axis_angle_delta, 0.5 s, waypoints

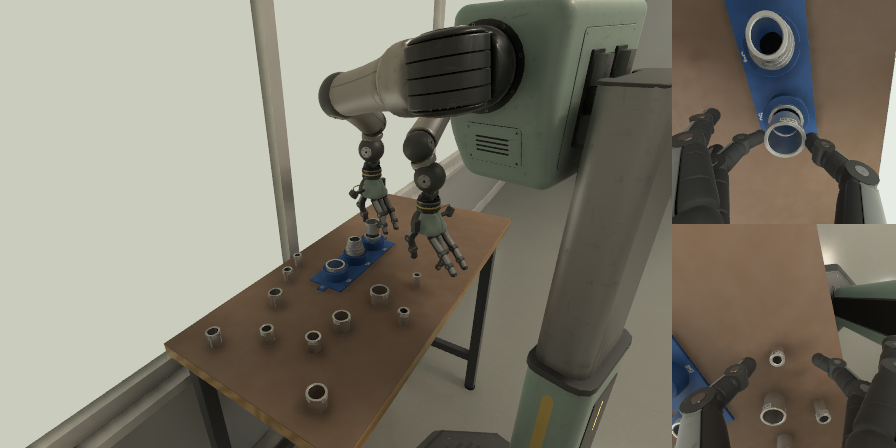R 286 -25 85, -2 0 -100, -100 0 2, 64, tips 0 -42 145, 23 102 129, 0 40 146, -23 102 129. L 539 -70 100, -2 0 -100, 100 0 -2, 42, tips 0 32 145, 23 -78 145, 0 -28 146, -23 -79 145. Base. Camera -272 716 645, 71 -55 -44, -63 -77 -5

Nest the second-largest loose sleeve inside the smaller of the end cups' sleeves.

right position: 0.0 0.0 0.0; gripper: 6.4; thumb: 0.0 0.0 0.0; index: 0.0 0.0 0.0; middle: 0.0 0.0 0.0; ring: 0.0 0.0 0.0
left position: 0.1 0.0 -0.4; gripper: 2.7; thumb: 0.0 -1.0 -0.2; index: 0.0 0.0 0.0; middle: 0.0 1.4 -0.4; ring: 0.0 0.0 0.0
base: 0.0 0.0 0.0
